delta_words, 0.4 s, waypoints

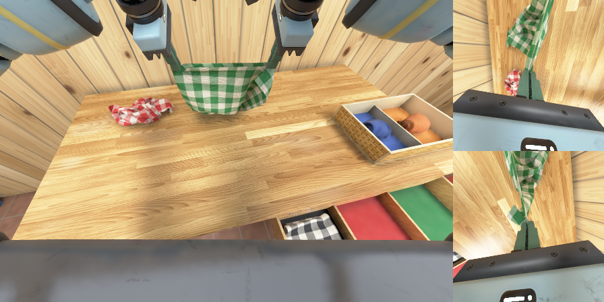R 120 186 409, -5 92 38, -6 -39 92, 2. L -129 185 397, 8 92 39, 6 39 -92, 2. Base. Head 0 55. Camera 1248, 0 82 57, 100 0 0

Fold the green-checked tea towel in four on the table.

R right 21 up 85 near 3 tipaway 13 cw 3 close 2 L left 8 up 88 away 2 tipaway 13 ccw 1 tipleft 5 close 2 B500500500
